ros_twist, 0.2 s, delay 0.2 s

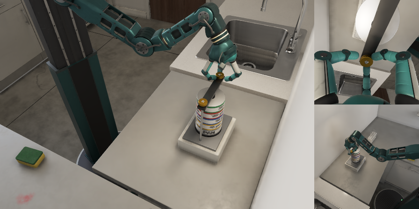R 598 260 269, 0 0 -100, -99 -13 0, 33, tips 0 -29 137, 19 11 137, -19 11 137. Base. Camera 1064 -404 932, -56 43 -71, 66 74 -7

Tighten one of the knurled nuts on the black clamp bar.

twist: {linear: {x: 0.001, y: -0.002, z: -0.003}, angular: {x: 0.01, y: -0.03, z: -2.02}}
gripper: {position: 0.027}
thumb: {thumb_x: 0.000, thumb_y: 0.010, thumb_z: 0.002}
index: {index_x: 0.019, index_y: 0.012, index_z: 0.003}
middle: {middle_x: -0.006, middle_y: 0.004, middle_z: -0.001}
cmd_vel: {linear: {x: 0.000, y: 0.000}, angular: {z: 0.00}}
